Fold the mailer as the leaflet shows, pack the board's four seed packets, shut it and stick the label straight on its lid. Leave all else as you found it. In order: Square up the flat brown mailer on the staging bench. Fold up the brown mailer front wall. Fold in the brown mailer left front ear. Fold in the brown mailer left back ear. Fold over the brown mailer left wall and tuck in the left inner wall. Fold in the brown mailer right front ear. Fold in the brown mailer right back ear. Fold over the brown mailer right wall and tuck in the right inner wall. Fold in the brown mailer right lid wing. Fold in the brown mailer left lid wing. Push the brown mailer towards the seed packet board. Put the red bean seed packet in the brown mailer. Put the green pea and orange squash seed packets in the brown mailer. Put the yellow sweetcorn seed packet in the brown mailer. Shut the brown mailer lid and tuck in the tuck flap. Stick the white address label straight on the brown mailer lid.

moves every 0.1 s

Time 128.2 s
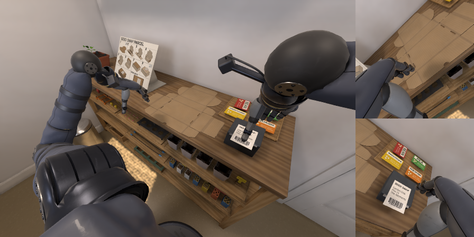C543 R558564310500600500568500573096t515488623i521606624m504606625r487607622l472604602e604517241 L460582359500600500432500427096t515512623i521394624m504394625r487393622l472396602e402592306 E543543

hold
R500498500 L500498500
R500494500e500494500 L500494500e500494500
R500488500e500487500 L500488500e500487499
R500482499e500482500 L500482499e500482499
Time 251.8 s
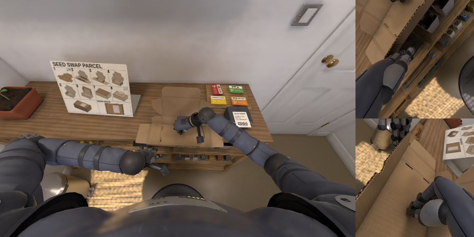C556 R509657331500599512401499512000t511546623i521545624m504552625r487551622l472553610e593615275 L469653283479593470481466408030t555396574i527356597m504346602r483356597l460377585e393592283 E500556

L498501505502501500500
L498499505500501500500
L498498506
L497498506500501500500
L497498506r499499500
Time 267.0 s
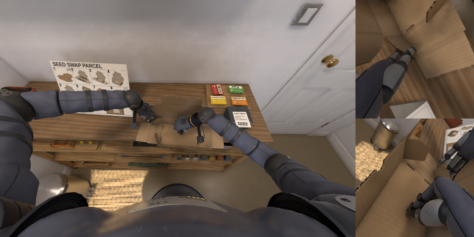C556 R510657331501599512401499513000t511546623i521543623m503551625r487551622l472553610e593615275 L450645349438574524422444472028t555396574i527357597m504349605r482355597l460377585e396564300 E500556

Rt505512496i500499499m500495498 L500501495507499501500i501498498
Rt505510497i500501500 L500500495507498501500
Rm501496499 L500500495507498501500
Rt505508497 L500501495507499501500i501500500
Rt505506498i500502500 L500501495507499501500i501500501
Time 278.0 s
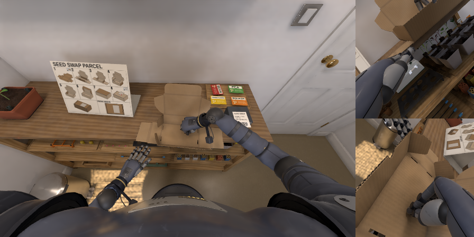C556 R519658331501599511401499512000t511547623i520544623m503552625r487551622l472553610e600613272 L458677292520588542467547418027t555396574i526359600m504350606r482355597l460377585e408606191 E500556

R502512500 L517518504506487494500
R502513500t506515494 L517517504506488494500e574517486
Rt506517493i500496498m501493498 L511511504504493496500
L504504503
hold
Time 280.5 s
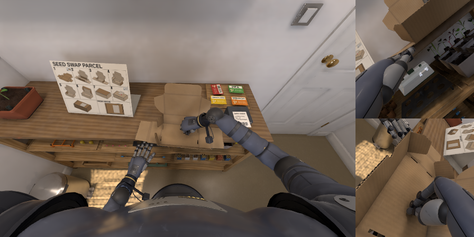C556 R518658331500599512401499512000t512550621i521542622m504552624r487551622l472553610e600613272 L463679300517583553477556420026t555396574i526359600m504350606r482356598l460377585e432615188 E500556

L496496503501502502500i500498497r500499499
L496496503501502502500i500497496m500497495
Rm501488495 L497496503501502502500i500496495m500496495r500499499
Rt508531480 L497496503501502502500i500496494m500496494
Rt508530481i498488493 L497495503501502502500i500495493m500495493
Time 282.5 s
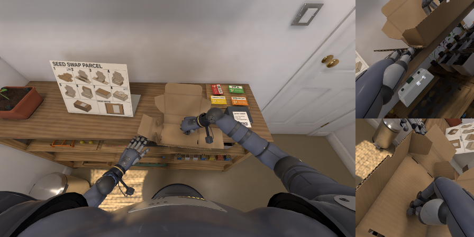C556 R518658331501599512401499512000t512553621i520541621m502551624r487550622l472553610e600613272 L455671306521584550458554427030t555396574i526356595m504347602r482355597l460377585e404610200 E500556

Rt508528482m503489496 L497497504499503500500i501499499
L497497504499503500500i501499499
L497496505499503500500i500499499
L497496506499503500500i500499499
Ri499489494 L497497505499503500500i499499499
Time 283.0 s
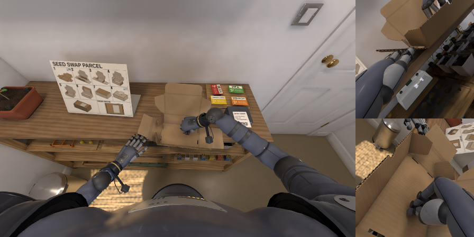C556 R518658331500599512401499512000t512553621i520541621m502551624r487550622l472553610e600613272 L453669308524585547453552429029t555396574i527357597m504347602r482355597l460377585e396607206 E500556

L497497504499503500500
L497497505499503500500i500499500
Rt508527483m503490496 L498496505499503500500
L497496505499502500500i500497497
L497496505499502500500
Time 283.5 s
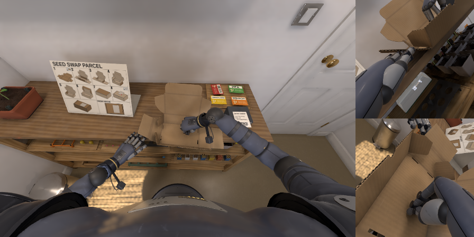C556 R518658331500599512401499512000t512553621i520541621m502551624r487550622l472553610e600613272 L451667310526586544450551430029t555396574i526357598m504347602r482355597l460377585e390603211 E500556

Rt508528482 L497497504499503500500
Rm503489496 L498497504499504501500i501497496
L498496505499504501500i501497496
L498495505499503500500
Rt508527483 L498496504498503500500i501498498
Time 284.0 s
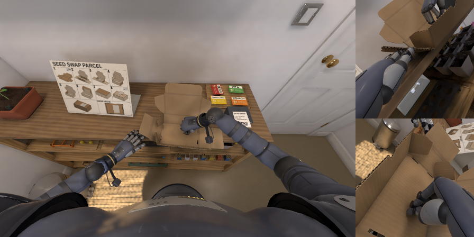C556 R518658331500599512401499512000t512553621i520541621m502551624r487550622l472553610e600613272 L450665311528587541445549432030t555396574i527355596m504347602r482355597l460377585e384599218 E500556

L498496504499504501500
L499496505499504501500
Rm503490496 L499495505499504500500i501498497
L499495505499504500500i501499498
L498496504499504501500
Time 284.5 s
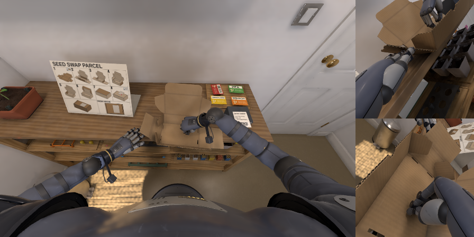C556 R518658331500599512401499512000t512553621i520541622m502551624r487551622l472553610e600613272 L449663313530588537440547436029t555396574i527357598m504347602r482355597l460377585e379594225 E500556

Rt508529481i499488493m503489495 L498496504499503501500i501499498
L499495505498503501500i501497496
L499495505498504500500
L499495504499504500500
Rm499486495 L499496504499504501500i501496494
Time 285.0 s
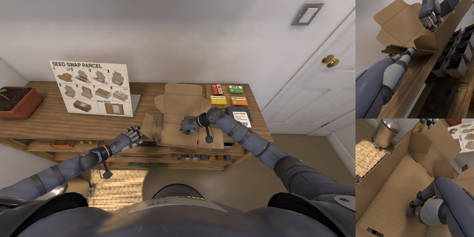C556 R519658331500599512401499513000t514553621i520541621m506553624r487551622l472553610e600613272 L448660315531589533435545439029t555396574i527358599m504347602r482355597l460377585e375588232 E500556

L499495504499504501500
L499495504499504500500i500496494
L499496504499504500500i500496493
L499496504499504501500i501496493
L499495504499503501500i501496492
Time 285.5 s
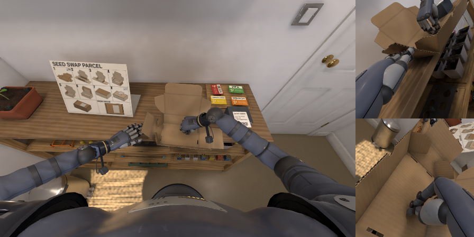C556 R519658331500599512401499513000t514553621i520541621m507553624r487551622l472553610e600613272 L447658316531591529430542443029t555396574i527357597m504347602r482355597l460377585e372583238 E500556

L499496503499502500500i501495491
Li501495491
L500500501500501500500i501497493
L501500501
Li501500498
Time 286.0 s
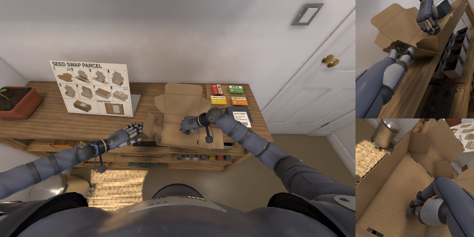C556 R519658331500599512401499513000t514553621i520541621m507553624r487551622l472553610e600613272 L447657317532591528429542444031t555396574i527353588m504347602r482355597l460377585e371581240 E500556

Li501500500
Li501500502
hold
L501500500i501501503
hold
L501500500i501501503
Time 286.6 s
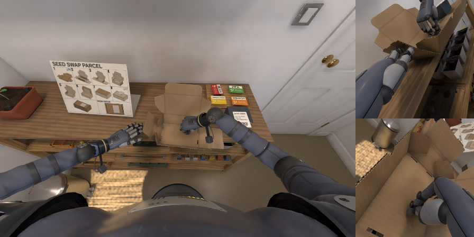C556 R519658331500599512401499513000t514553621i520541621m507553624r487551622l472553610e600613272 L447657317532591528429542444030t555396574i527354592m504347602r482355597l460377585e371581240 E500556

hold
Li502501502
hold
L501498502500502501500i502501502
L502496504499504501500i501501502
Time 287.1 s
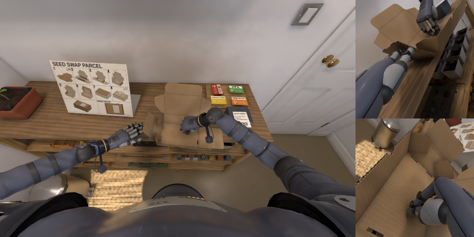C556 R519658331500599512401499513000t514553621i520541621m507553624r487551622l472553610e600613272 L447657317532591528428542445030t555396574i527355595m504347602r482355597l460377585e371580241 E500556

L502495505499504501500i501502502
L502496505499504501500i500500501
L503496504499504501500
L502496504499504501500i500499499
L502495504499504501500
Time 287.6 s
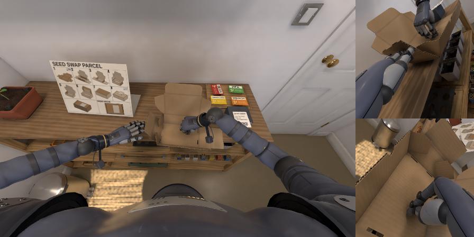C556 R519658331500599512401499513000t514553621i520541621m507553624r487551622l472553610e600613272 L448654319532592524423540450029t555396574i527358599m504347602r482355597l460377585e371577247 E500556

L502495504499504501500
L503496504499504501500
L503496504499504501500i500498497
L503495504499504501500i500498497
L502495504499504501500i500497497
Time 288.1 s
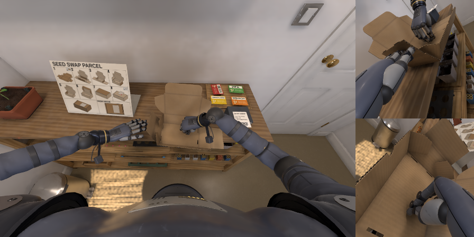C556 R519658331500599512401499513000t514553621i520541621m507553624r487551622l472553610e600613272 L450652320532593519419538455029t555396574i527358598m504347602r482355597l460377585e370574251 E500556

L502496505499504501500i500498498
L503496504499504500500i500498498
L503496504499504500500
L502496504499504501500
L502496504500504501500i501498498
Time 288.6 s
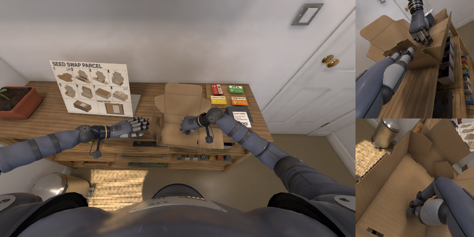C556 R519658331500599512401499513000t514553621i520541621m507553624r487551622l472553610e600613272 L450649322532593516415536461030t555396574i526356596m504347602r482355597l460377585e371573255 E500556

L503496504500505501500
L503496505499505501500i501498497
L503496505499504501500i501499498
L503496504499504501500i501499498
L503496504499505502500i501501500
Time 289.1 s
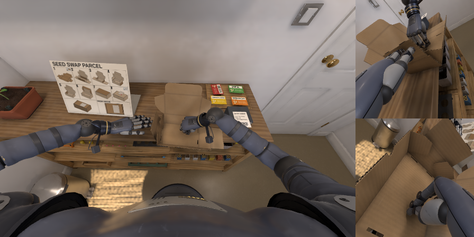C556 R519658331500599512401499513000t514553621i520541621m507553624r487551622l472553610e600613272 L452647324532594512412534468030t555396574i527355595m504347602r482355597l460377585e372573258 E500556

L504497505499505502500i501501501
L504498505500505501500
L504498505500505501500i501500500
L504497505499504502500i500501501m500501502
L504498505499504503500i499501501
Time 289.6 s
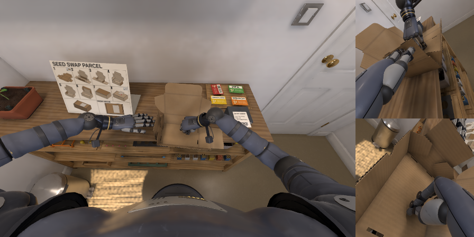C556 R519658331500599512401499513000t514553621i520541621m507553624r487551622l472553610e600613272 L454645326530595508408531475029t555396574i528356596m504347602r482355597l460377585e373573263 E500556

L504498505500505502500m500500501
L504498505500505502500m501499499
L504498505499505502500
L504498505499505502500
L504498505500505501500m500498498
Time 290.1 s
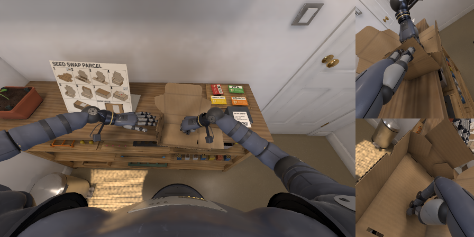C556 R519658331500599512401499513000t514553621i520541621m507553624r487551622l472553610e600613272 L455644328527596505405528484029t555396574i527357596m505348603r482355597l460377585e375574267 E500556

L504497505500505501500m500498497
L504497504499505502500m500498497
L504498505499505502500m500500499
L504498505500505502500m501499498
L504498505500505502500
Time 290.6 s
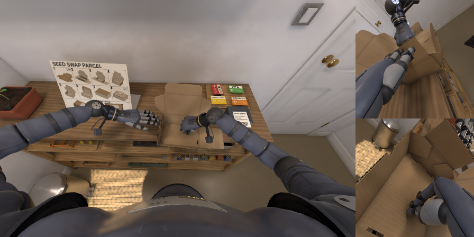C556 R519658331500599512401499513000t514553621i520541621m507553624r487551622l472553610e600613272 L457643330525597502403525493029t555396574i527357596m504347602r482355597l460377585e378575272 E500556

L503499503m501499499
Lm501500500
L501500501
hold
Lm500501501
Lt509506503i499504505m499502503r500501501
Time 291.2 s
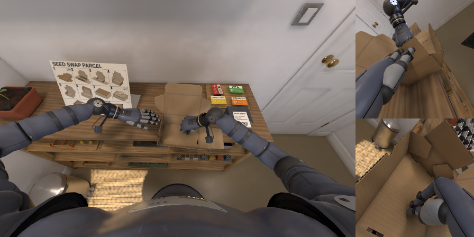C556 R519658331500599512401499513000t514553621i520541621m507553624r487551622l472553610e600613272 L458642331524597501403524495029t556396574i527357596m505348602r482355597l460377585e379575273 E500556

Lt522530518i497514515m499510509r501505505l500501501
Lt516559537i496524521m499524517r502512511l503504505
Lt485583545i496531522m500536519r504523518l507511512
Lt443585533i497522513m500534513r504526517l509513513
Lt445561514i498514507m500518505l508513511
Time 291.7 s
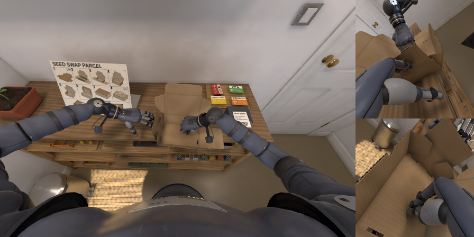C556 R519658331500599512401499513000t514553621i520541621m507553624r487551622l472553610e600613272 L458642331524597501403524495087t539491626i522390622m504388624r487382618l468389597e378575273 E500556

Lt468532500m500510502r501510505
Lt492514497r501510503l502505503
Lt494505498m500504500l501502502
Lt494502499m500502500r500505501
hold
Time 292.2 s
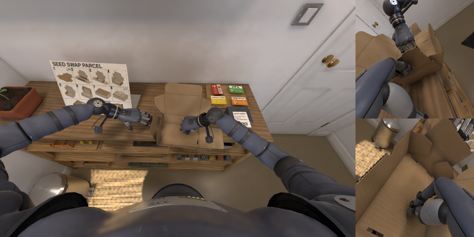C556 R519658331500599512401499513000t514553621i520541621m507553624r487551622l472553610e600613272 L458642331524597501403524495096t516512623i521394624m504395625r488393622l471395602e378575273 E500556

hold
Lm500499500
hold
Lm500498500
hold
hold
Lm501498500
hold
hold
Lm500499499
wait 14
Lm499498500
hold
hold
hold
hold
hold
hold
Lm501500500
hold
hold
hold
hold
Lm500501500
hold
hold
hold
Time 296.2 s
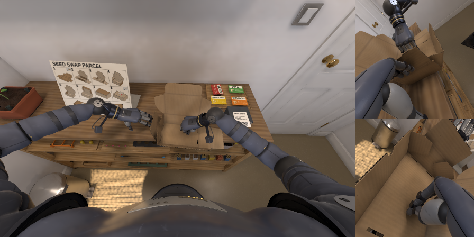C556 R519658331500599512401499513000t514553621i520541621m507553624r487551622l472553610e600613272 L458642331524597501403524495096t515512623i521394624m504394625r487393622l472395602e378575273 E500556

hold
hold
Lm500499500
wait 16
Lm500499499
hold
hold
hold
Lm500498500
hold
hold
hold
hold
hold
hold
hold
Lm500500501
hold
hold
hold
Lm500500499
hold
hold
hold
hold
hold
hold
hold
Lm500499500
hold
hold
hold
hold
L501500501t500495502i500504502r500504500l500503502
L503499501500501499500t500496502m500505500
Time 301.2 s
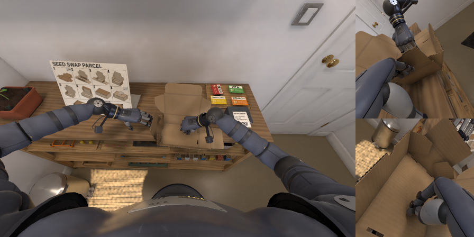C556 R519658331500599512401499513000t514553621i520541621m507553624r487551622l472553610e600613272 L458642331524597501403524495096t515510624i521396625m504394625r487396622l472397603e379575273 E500556

L505498501m500506500
L506498501500502499500r500501500
L506498501500502499500m500502499
L505498502500502499500t500498500i500498499m500503499r500502500l501501501
L505498502t500495500i500501499m500503500r500505500l501504502
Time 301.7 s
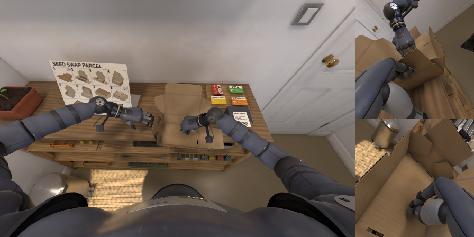C556 R519658331500599512401499513000t514553621i520541621m507553624r487551622l472553610e600613272 L461641331526597501403526499090t515507624i521401626m504403625r487399622l472399604e380576275 E500556

L505498502499501498500m500501500
L505498501499501498500t500498500i500499499l500502501
L505498501500502499500i500497498
L505498501500502499500i500496498
L505498502500501499500t500495500i500492498m500503500r500505500l500503501
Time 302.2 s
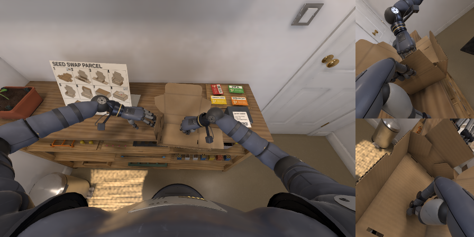C556 R519658331500599512401499513000t514553621i520541621m507553624r487551622l472553610e600613272 L464640331529596499404529501084t515504624i520405627m504405625r487403622l472402606e381577276 E500556

L505498502500501499500t500492501i500494498m500502500r500503500
L505497502500502499500t500478501i500503501m500506500r500503500l500502501
L506497501500502499500t502463497i500516503m500511500r500501500l500501501
L506498501500501499500t503459492i500521501m500513499
L505498502500501499500t499517499i501500497m500496500r500501500
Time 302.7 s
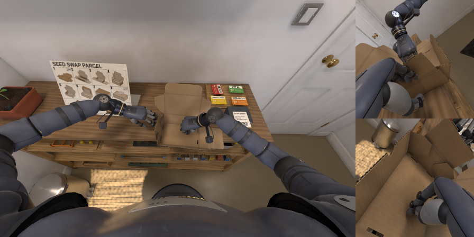C556 R519658331500599512401499513000t514553621i520541621m507553624r487551622l472553610e600613272 L466638332530595499405530503028t517462621i520420629m504418625r488407622l472406607e382577278 E500556

L505498502500502498500t498527502i501493497m500495501r500506500l500505502
L506498502i500493498m500495501
L506498501499501499500r500504500l500503501
L505497501500502499500
L505498501500502499500
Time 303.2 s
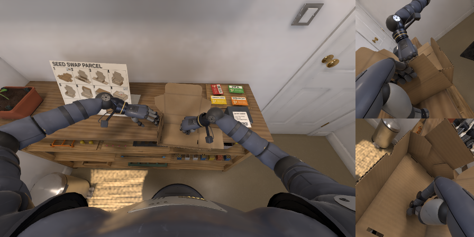C556 R519658331500599512401499513000t514553621i520541621m507553624r487551622l472553610e600613272 L469637332533594498406533507066t515494625i521412626m504413626r488412622l473412609e383578279 E500556

L505498502500501499500t500497500i500501500m500503500r500503500l500501500
L505498502500501499500t500496500i500503500m500504500r500504500l500502500
L505498502500501499500t500496500r500504500l500501499
L506498501500502499500i500503500l499499499
L506498501500502499500t500498500i500499500m500500499l499498498
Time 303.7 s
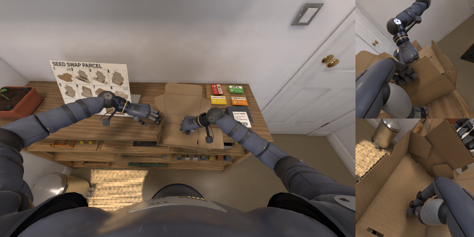C556 R519658331500599512401499513000t514553621i520541621m507553624r487551622l472553610e600613272 L472635332535594497407535509058t515490624i521416626m504418625r488417622l473417611e385579281 E500556

L506498501499502499500t501490499i500504499m500502499
L505498501499501499500t501480497i500509499m500506499r500503500l499501498
L505499501500501499500t502468493i500517498m500509499
L506500501500501499500t499506501i500501500m500498501r500502500l500501500
L506501501500501499500i500495501m500494502
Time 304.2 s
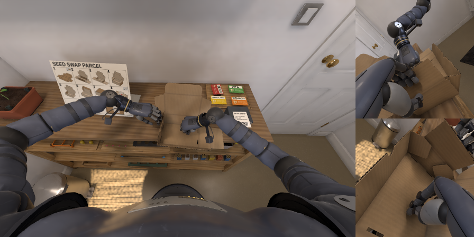C556 R519658331500599512401499513000t514553621i520541621m507553624r487551622l472553610e600613272 L475634332537593496408537511033t516472623i521425625m504425625r488419622l472417609e386580283 E500556

L506500501500501499500m500491502
L506500501500500499500m500493500
L506501501500500499500m500495500
L506502500
L506502500500500499500
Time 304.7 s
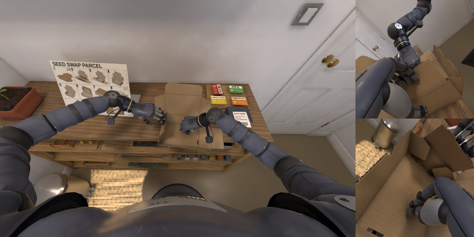C556 R519658331500599512401499513000t514553621i520541621m507553624r487551622l472553610e600613272 L478635332538592496408539512053t515486625i521420626m504418625r488419622l472417609e388581284 E500556

L506503500m500499500
L506502500499500499500
L506502500m500499500
L506503500500500499500
L506503500m500499501
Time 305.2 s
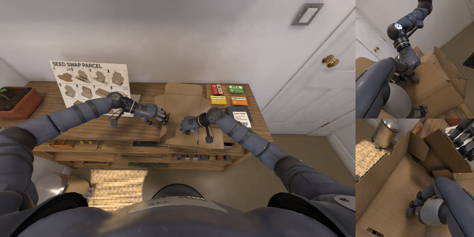C556 R519658331500599512401499513000t514553621i520541621m507553624r487551622l472553610e600613272 L481636332540591495409541511052t515486625i521421626m504418625r488419622l472417609e389582284 E500556

L506503501i501499500m500500501
L506503501500500499500i501498500
L506503500
L506503500
L506504500i500497500m499499500
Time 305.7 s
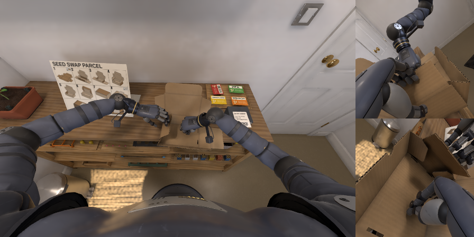C556 R519658331501599512401499513000t514553621i520541621m507553624r487551622l472553610e600613272 L484637332541591495410542511051t515486625i521421626m504420626r488419622l472417609e390584285 E500556

L506504500
L506504500i500496500
L505504500500500499500
L505505500
L505505501m501499500
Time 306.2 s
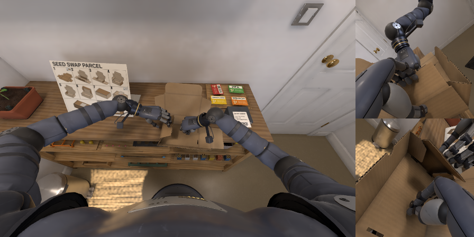C556 R519658331501599512401499513000t514553621i520541621m507553624r487551622l472553610e600613272 L486639331542590495410543511052t515486625i521419625m503420625r488419622l472417609e392585285 E500556

L505505501
L505506500
L504506500i499498500m500498500
L504505500
L503504500i499500500m500498500
